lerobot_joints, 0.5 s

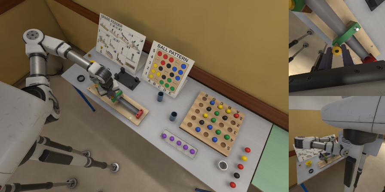R joints -43 102 98 141 89 76 -143, 511 -136 904, 0 0 -100, 71 -71 0, 24. Torso joints 667. Base. Camera 176 -497 1770, 42 18 -89, 37 -93 -1
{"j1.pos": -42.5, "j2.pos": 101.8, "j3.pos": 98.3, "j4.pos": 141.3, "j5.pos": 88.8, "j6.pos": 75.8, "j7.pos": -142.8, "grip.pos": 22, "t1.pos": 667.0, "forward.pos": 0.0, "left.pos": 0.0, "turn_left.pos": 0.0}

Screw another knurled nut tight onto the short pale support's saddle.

{"j1.pos": -42.1, "j2.pos": 101.0, "j3.pos": 100.6, "j4.pos": 141.1, "j5.pos": 91.1, "j6.pos": 75.0, "j7.pos": -143.2, "grip.pos": 0, "t1.pos": 667.0, "forward.pos": 0.0, "left.pos": 0.0, "turn_left.pos": 0.0}
